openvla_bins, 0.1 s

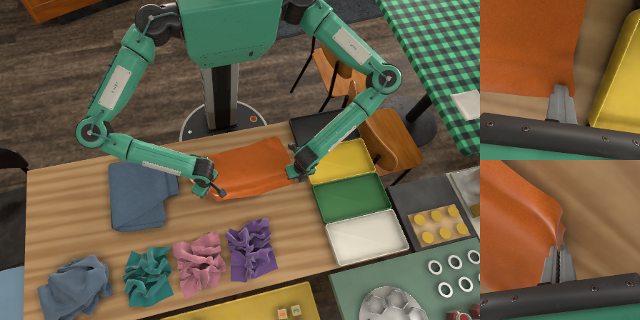R -136 123 1314, -4 41 91, -51 77 -37, 3. L 234 79 1376, -4 41 91, 97 -21 14, 0. Base. Camera 1293, 3 -41 -91

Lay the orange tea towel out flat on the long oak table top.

127 131 130 128 128 128 11 128 128 128 128 128 128 0 128 128 128
